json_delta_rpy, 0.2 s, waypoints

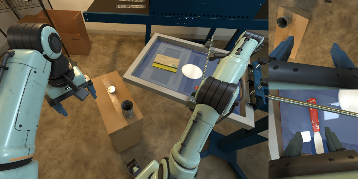R 68 -647 1028, 0 1 -100, 72 -70 -1, 57. L 295 -41 1162, 0 0 -100, 0 100 0, 94. Camera 13 -47 1526, 46 -38 -81, -64 -77 0

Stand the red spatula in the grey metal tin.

{"right": {"position": {"x": -1.7, "y": -5.3, "z": -5.2}, "rotation": {"roll": -0.4, "pitch": 0.0, "yaw": 0.0}}, "left": {"position": {"x": -0.1, "y": 0.5, "z": 0.0}}}
